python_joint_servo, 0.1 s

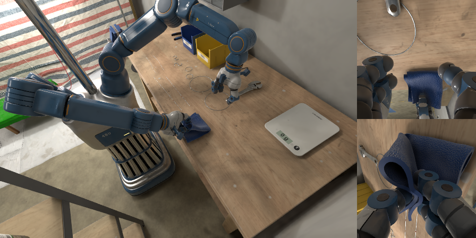R joints -24 66 21 82 10 22 109, 438 314 55, -3 71 -70, 3 -70 -71, 0, tips 0 -11 117, 19 4 117, -15 9 120. L joints 67 41 51 69 144 -81 -21, 430 511 106, 0 -25 -97, 100 -2 1, 56, tips 0 40 116, 15 -38 117, -15 -38 117. Torso joints 161. Camera 825 170 642, -58 18 -80, 47 87 -14
right.servo_j([-0.412, 1.159, 0.365, 1.423, 0.170, 0.384, 1.908])
right.gripper.move(0.000)
right.move_thumb(0.000, -0.011, 0.117)
right.move_index(0.019, 0.004, 0.117)
right.move_middle(-0.015, 0.009, 0.120)
left.servo_j([1.176, 0.713, 0.887, 1.212, 2.512, -1.411, -0.366])
left.gripper.move(0.056)
left.move_thumb(0.000, 0.040, 0.116)
left.move_index(0.015, -0.038, 0.117)
left.move_middle(-0.015, -0.038, 0.117)
torso.move(0.161)

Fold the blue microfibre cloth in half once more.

right.servo_j([-0.284, 1.193, 0.495, 1.476, 0.180, 0.318, 1.793])
right.move_thumb(0.000, 0.005, 0.106)
right.move_index(0.016, -0.003, 0.113)
right.move_middle(-0.016, -0.003, 0.114)
